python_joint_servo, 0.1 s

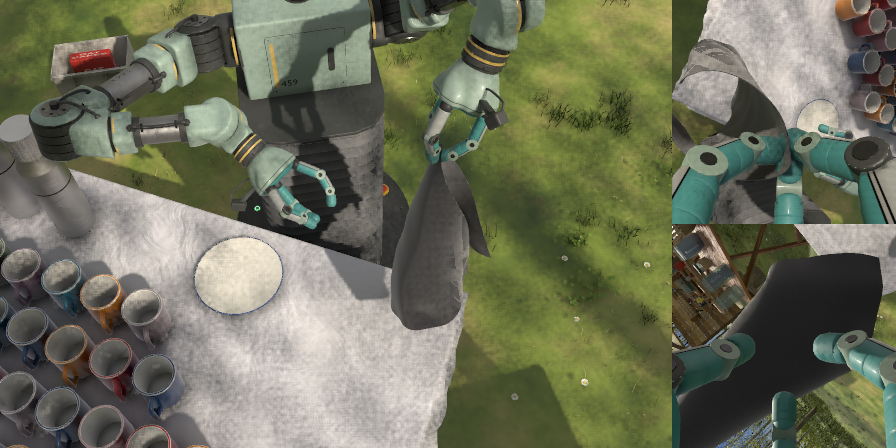R joints 107 45 -97 139 -151 58 121, 479 -31 258, 63 62 -47, -78 50 -38, 45, tips 0 -30 147, 27 15 147, -27 16 147. L joints 142 21 -123 51 -65 106 -63, 573 151 492, 27 -40 -88, 49 -73 48, 0, tips 0 6 144, 0 -7 143, -8 0 144. Torso joints 207. Camera 1193 -54 1278, -56 4 -83, 15 99 -5
right.servo_j([1.875, 0.794, -1.695, 2.418, -2.640, 1.015, 2.119])
right.gripper.move(0.045)
right.move_thumb(0.000, -0.030, 0.147)
right.move_index(0.027, 0.015, 0.147)
right.move_middle(-0.027, 0.016, 0.147)
left.servo_j([2.481, 0.375, -2.155, 0.894, -1.142, 1.849, -1.098])
left.gripper.move(0.000)
left.move_thumb(0.000, 0.006, 0.144)
left.move_index(0.000, -0.007, 0.143)
left.move_middle(-0.008, 0.000, 0.144)
torso.move(0.207)

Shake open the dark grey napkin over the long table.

right.servo_j([1.875, 0.792, -1.695, 2.418, -2.641, 1.016, 2.119])
left.servo_j([2.496, 0.354, -2.185, 0.890, -1.141, 1.853, -0.885])
left.gripper.move(0.029)
left.move_thumb(0.000, -0.015, 0.129)
left.move_index(-0.023, 0.013, 0.118)
left.move_middle(0.023, 0.013, 0.119)
